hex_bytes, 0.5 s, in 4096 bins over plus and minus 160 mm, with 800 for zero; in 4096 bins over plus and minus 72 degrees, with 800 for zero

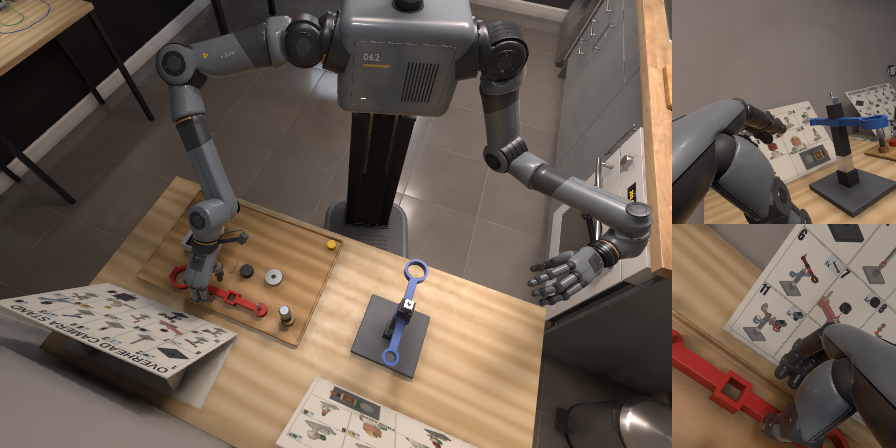R -321 907 337, 0 100 0, -38 0 -93, 39, tips 17 19 124, 26 74 125, 6 74 125, -13 40 67. L 473 767 310, -74 67 -9, 47 61 64, 96, tips 17 13 122, 29 -106 123, 6 -107 125, -18 -107 121. Base. Camera 976, 1 86 51, 100 -1 0

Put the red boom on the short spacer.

80A7F79C5800800800983800800800800800800800800800800800800800800800800800800000800800800800800800800800800800800800800800800
